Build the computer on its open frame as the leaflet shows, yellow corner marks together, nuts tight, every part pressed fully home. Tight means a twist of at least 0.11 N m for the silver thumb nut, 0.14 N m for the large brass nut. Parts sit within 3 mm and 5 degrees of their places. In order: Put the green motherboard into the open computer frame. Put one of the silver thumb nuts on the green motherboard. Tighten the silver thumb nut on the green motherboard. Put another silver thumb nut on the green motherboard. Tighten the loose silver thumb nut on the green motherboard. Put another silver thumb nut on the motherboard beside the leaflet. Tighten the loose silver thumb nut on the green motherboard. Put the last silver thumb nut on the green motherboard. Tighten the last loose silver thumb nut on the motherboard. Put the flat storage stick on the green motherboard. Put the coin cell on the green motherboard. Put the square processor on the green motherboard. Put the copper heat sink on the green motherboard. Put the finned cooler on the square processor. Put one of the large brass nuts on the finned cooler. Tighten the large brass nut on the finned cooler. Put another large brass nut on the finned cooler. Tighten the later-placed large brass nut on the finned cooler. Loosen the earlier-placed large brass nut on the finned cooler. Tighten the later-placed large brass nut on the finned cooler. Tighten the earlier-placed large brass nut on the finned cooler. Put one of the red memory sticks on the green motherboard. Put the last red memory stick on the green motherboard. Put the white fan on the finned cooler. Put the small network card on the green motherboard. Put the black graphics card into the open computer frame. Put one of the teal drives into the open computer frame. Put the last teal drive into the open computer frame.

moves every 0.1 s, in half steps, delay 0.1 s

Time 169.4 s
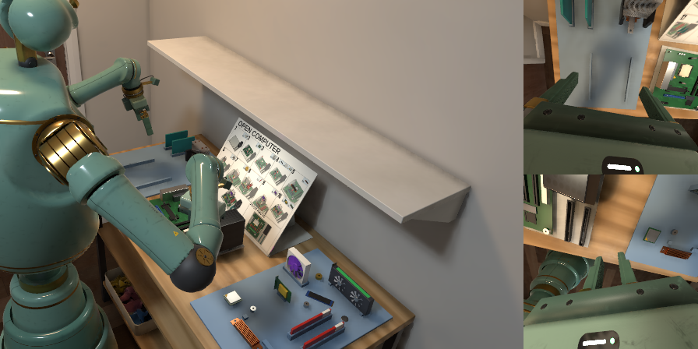C532 R484701485498600497593500463026e485658415 L420690614523596512550499413110e343668595

R507494491500492500500
hold
hold
hold
B502499504
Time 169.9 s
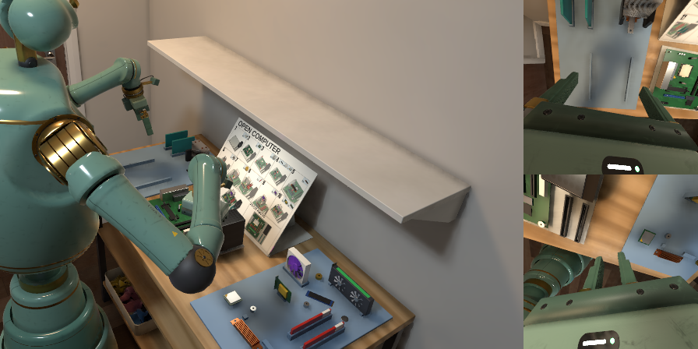C532 R486700484499600497595500468026e485657413 L420690614523597512550499413110e343668595

B507494516
B514489532
B519485543
B521484545
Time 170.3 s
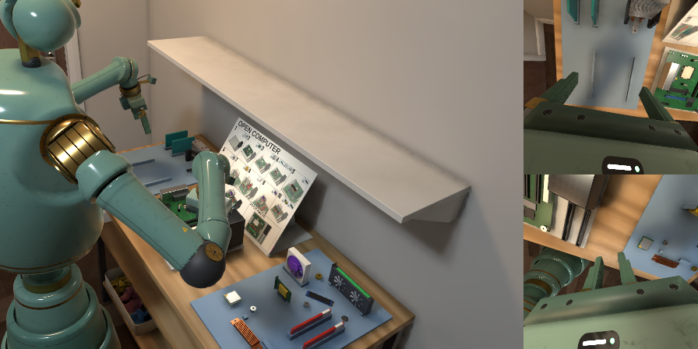C532 R489700489499600497596500473026e493657419 L417690616523596514554499416110e341668593

B519485541
B513489529
B506495514
hold
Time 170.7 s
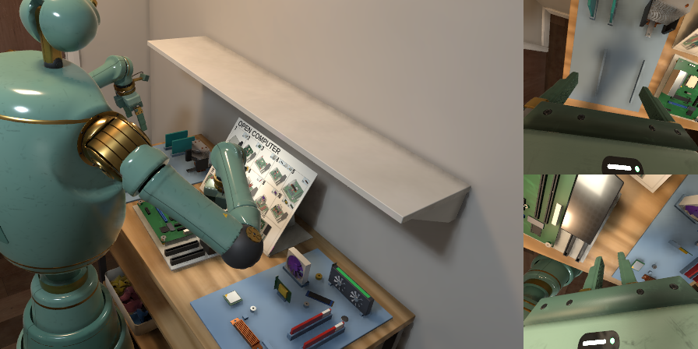C532 R498700503499600496599500484026e509657433 L412690620521597516564499423110e338668589

hold
hold
hold
R500504500e506492500 L500504500e487488511
